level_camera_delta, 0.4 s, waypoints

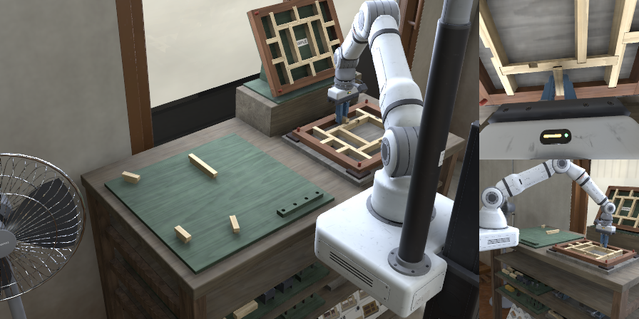R 371 942 1729, 4 100 -4, -79 0 -62, 15. Camera 996, 1 54 84, 100 -1 0

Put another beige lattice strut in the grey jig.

R499504502499500499485
